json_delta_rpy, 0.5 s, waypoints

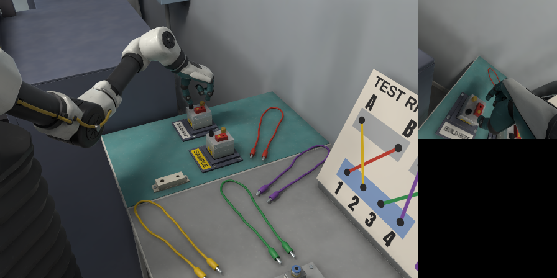R 614 -253 106, 0 0 -100, 69 -72 0, 24, tips 15 20 124, 15 74 126, 6 44 74, -10 40 66, -22 40 59. Base. Camera -284 -684 717, 72 33 -61, 39 -92 -3

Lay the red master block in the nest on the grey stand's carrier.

{"arm": {"position": {"x": -4.2, "y": -0.9, "z": 20.1}, "rotation": {"roll": -0.4, "pitch": -0.1, "yaw": 0.0}, "grip": 0.51, "thumb": {"thumb_x": 0.0, "thumb_y": -17.0, "thumb_z": 0.0}, "index": {"index_x": 0.0, "index_y": 17.0, "index_z": 0.0}, "middle": {"middle_x": -0.1, "middle_y": -0.2, "middle_z": -0.2}, "ring": {"ring_x": 0.0, "ring_y": 0.0, "ring_z": 0.1}, "little": {"little_x": 0.2, "little_y": 0.0, "little_z": 0.1}}, "base": {"forward": -0.1, "left": -0.2, "turn_left": 0.0}}
